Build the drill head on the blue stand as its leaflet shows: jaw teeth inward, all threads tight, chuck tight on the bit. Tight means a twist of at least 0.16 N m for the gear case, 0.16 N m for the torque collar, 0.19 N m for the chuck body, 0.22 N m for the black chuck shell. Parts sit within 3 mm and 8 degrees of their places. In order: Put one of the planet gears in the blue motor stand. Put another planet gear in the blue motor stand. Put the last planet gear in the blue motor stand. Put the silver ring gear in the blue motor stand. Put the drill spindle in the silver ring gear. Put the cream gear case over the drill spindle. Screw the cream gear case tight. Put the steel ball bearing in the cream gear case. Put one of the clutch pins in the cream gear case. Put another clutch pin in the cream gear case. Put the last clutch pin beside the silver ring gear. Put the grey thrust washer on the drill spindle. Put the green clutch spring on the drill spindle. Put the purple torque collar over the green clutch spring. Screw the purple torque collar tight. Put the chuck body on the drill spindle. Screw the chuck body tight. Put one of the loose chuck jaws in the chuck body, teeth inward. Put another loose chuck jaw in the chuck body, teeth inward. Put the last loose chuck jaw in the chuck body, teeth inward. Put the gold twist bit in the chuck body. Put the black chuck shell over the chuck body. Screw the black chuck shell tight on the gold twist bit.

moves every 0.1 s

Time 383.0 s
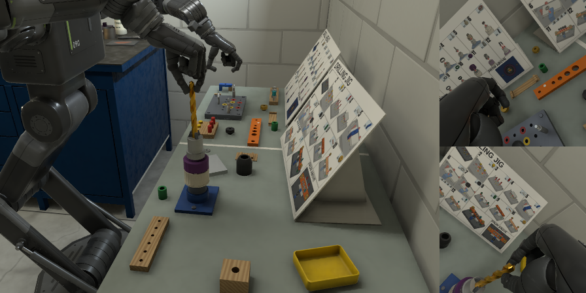C527 R483562440510600500600490501000t515536624i516558625m506545563r490543556l478542550e398517384 L502592571500600500401500514033t515486608i516420609m506456574r490459566l478460560e438540644

Rt500499500i500501500
Rt500498500i500501500
R499500501t500498500i500502500
Rt500497500i499503500
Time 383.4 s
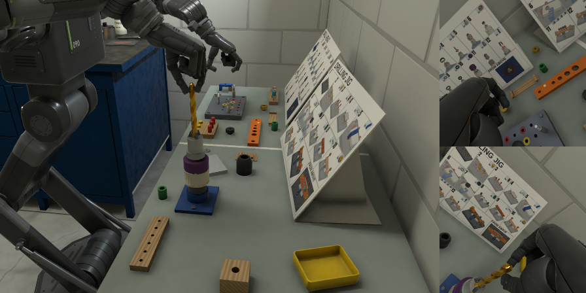C527 R483562440510600500600490501003t515534624i516560625m506545563r490543556l478542550e398517384 L502592571500600500401500514033t515486608i516420609m506456574r490459566l478460560e438540644

Rt500493500i499506500m500500502r500498502l500499501
R500499500i499506500m500498507r500498506l501498505
Ri500503500m500499504r500498505l500498504
Ri500501500m500499506l501498506
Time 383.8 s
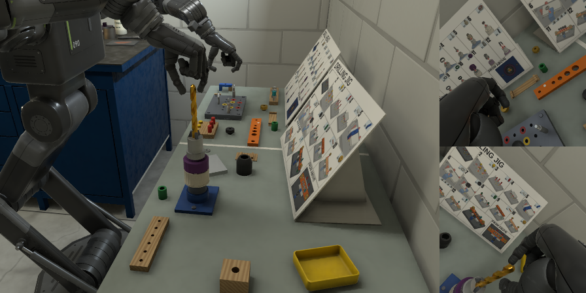C527 R483562441510600500600490501012t515528624i515566625m507544568r490540560l478540554e398517384 L502592571500600499401500514033t515486608i516420609m506456574r490459566l478460560e438540644

R500492500m500500505r500500505l500500503
R500477500501501500500m500500505l500500503
R505471505502504500500l500500502
R514482516505510501500m500500502r500500502e523480511
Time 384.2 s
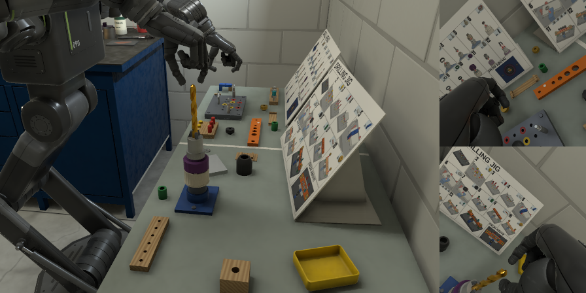C527 R484556441510599501599490499012t515527624i515566625m507544573r490540565l478540558e398515384 L502592571500600500401500514033t515486608i516420609m506456574r490459566l478460560e438540644

R524505526508515501500e537480516
R528530530510520501500l501500501
R528547529512522500500
R526556529513524499500
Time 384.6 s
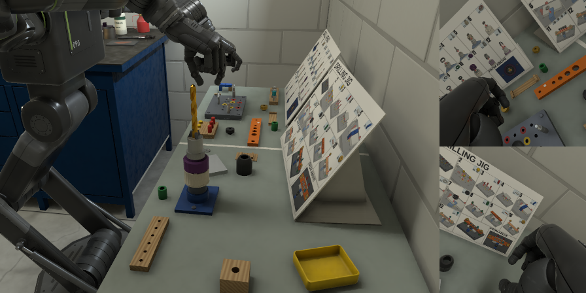C527 R493564452510599511596493474012t515527624i515566625m507543574r490540566l479539559e415511391 L502592571500600500401500514033t515486608i516420609m506456574r490459566l478460560e438540644

R525556527513525497500e550519524
R523556528513526496500e550522528
R523556528512526495500
R523556528512525494500
